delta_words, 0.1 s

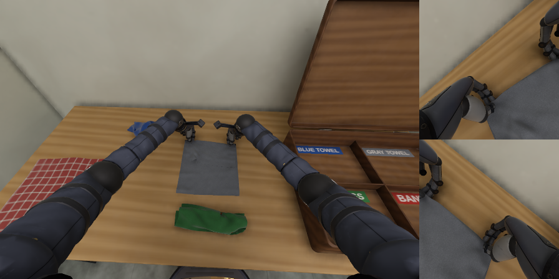R 102 656 526, -8 98 -16, -1 16 99, 1, tips 16 41 122, 23 56 124, 6 58 124, -10 40 63, -21 39 57. L -94 657 546, 6 98 -16, -17 -15 -97, 0, tips 16 -42 122, 23 -57 124, 6 -57 123, -10 -40 61, -21 -40 55. Base. Head 0 50. Camera 671, 0 77 64, 100 0 0

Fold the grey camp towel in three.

R near 1 open 1t500498501i500500500m500499500r500500498l500501499 L up 2 near 1t500497499i500503500m500502499r500500498l500500498 B500500500 E500501
